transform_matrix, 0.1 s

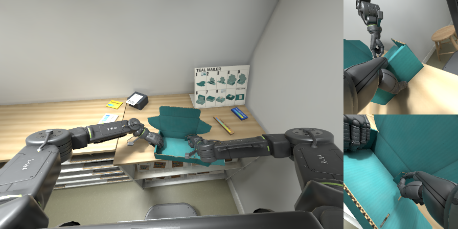R 423 -136 904, 5 0 -100, 100 8 5, 0, tips 28 65 79, 24 93 102, 4 33 54, -9 32 49, -18 31 46. L 443 61 876, -5 -19 -98, 28 94 -20, 5, tips 13 -31 103, 17 -49 105, 4 -48 104, -11 -47 102, -23 -49 92. Base. Head -3 48. Camera 130 -5 1509, 67 -3 -74, -5 -100 0
right matrix: -0.082 0.995 0.054 0.423 0.997 0.082 0.005 -0.136 0.000 0.054 -0.999 0.904; gripper: 0.000; thumb: 0.028 0.065 0.079; index: 0.024 0.093 0.102; middle: 0.004 0.033 0.054; ring: -0.009 0.032 0.049; little: -0.018 0.031 0.046
left matrix: -0.958 0.283 -0.052 0.443 0.288 0.939 -0.188 0.061 -0.005 -0.195 -0.981 0.876; gripper: 0.005; thumb: 0.013 -0.031 0.103; index: 0.017 -0.049 0.105; middle: 0.004 -0.048 0.104; ring: -0.011 -0.047 0.102; little: -0.023 -0.049 0.092
base: 0.000 0.000 0.000
head: -0.052 0.837

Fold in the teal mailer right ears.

right matrix: -0.061 0.997 0.054 0.427 0.998 0.061 0.005 -0.133 0.002 0.054 -0.999 0.904; thumb: 0.028 0.066 0.079; index: 0.024 0.095 0.101
left matrix: -0.958 0.280 -0.058 0.442 0.286 0.940 -0.186 0.062 0.002 -0.195 -0.981 0.869; gripper: 0.000; thumb: 0.015 -0.046 0.097; index: 0.017 -0.043 0.102; middle: 0.004 -0.044 0.103; ring: -0.010 -0.044 0.101
head: -0.055 0.837
